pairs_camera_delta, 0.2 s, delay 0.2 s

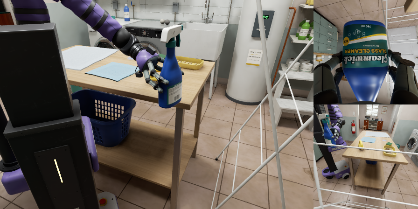R 49 -84 718, 73 66 -20, 57 -40 72, 97, tips 19 -56 147, 18 56 149, -18 53 147, -18 -50 147. Camera 1257, 0 -87 -49

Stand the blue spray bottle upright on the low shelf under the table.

position x=-1 y=+29 z=+17 rotation rx=+0.0 ry=+0.0 rz=+0.0 grip=-14 thumb thumb_x=-1 thumb_y=+24 thumb_z=+0 index index_x=+0 index_y=-30 index_z=+0 middle middle_x=+1 middle_y=-40 middle_z=-4 ring ring_x=+1 ring_y=+34 ring_z=-4
